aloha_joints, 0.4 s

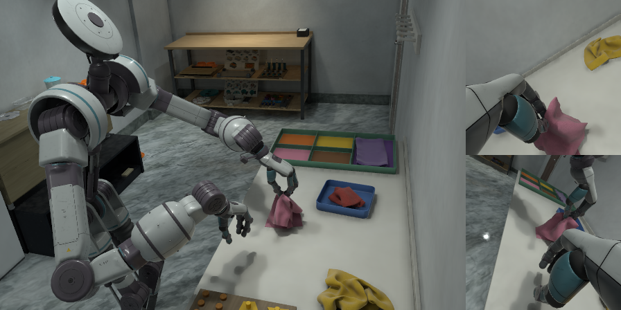R joints 30 41 -24 121 -122 76 163, 543 -155 110, 0 0 -100, 53 85 0, 37, tips 21 29 153, 30 87 155, 5 87 155. L joints 61 34 -57 112 24 -85 58, 687 59 152, 3 0 -100, -100 3 -4, 0, tips 22 -54 150, 29 -73 154, 6 -72 153. Torso joints 531. Base. Camera 842 -1306 1024, -21 87 -45, 98 20 -7
[1.061, 0.595, -1.002, 1.962, 0.420, -1.492, 1.015, 0.00, 0.022, -0.054, 0.150, 0.029, -0.073, 0.154, 0.006, -0.072, 0.153, 0.527, 0.714, -0.412, 2.119, -2.123, 1.330, 2.838, 0.31, 0.021, 0.029, 0.153, 0.030, 0.087, 0.155, 0.005, 0.087, 0.155, 0.531, 0.000, 0.000, 0.000]

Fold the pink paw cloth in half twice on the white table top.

[1.121, 0.616, -0.967, 1.992, 0.471, -1.510, 0.973, 0.00, 0.025, -0.074, 0.141, 0.030, -0.054, 0.147, 0.006, -0.066, 0.150, 0.527, 0.714, -0.412, 2.118, -2.124, 1.330, 2.837, 0.31, 0.021, 0.029, 0.153, 0.030, 0.087, 0.155, 0.005, 0.087, 0.155, 0.531, 0.000, 0.000, 0.000]
